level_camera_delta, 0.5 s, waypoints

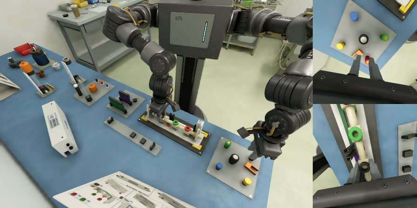R 2 570 445, -1 100 0, -56 0 -83, 26. L 332 536 242, 0 100 0, 27 0 96, 24. Base. Camera 623, -3 73 68, 100 4 0

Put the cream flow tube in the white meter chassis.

R501509500500500499490 L510500482500562500496 B500500500
